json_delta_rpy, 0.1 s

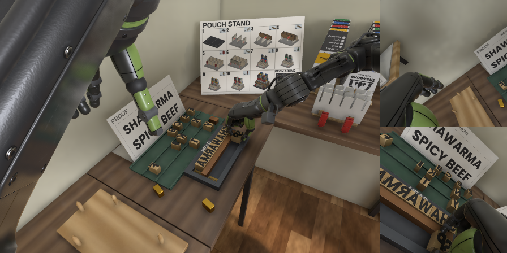R 410 -246 39, 8 0 -100, 100 -2 8, 14, tips 15 27 124, 16 66 125, 6 45 63, -10 43 56, -22 42 51. L 448 116 352, 0 0 -100, -100 0 0, 96, tips 15 12 123, 21 -106 124, 4 -106 125, -13 -107 122, -28 -104 102. Base. Camera 240 256 514, 44 -63 -64, -85 -52 -7

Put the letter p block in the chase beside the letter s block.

{"right": {"grip": 0.00, "thumb": {"thumb_x": -1.0, "thumb_y": -9.0, "thumb_z": 3.0}, "index": {"index_x": -1.0, "index_y": 8.0, "index_z": 3.0}}}
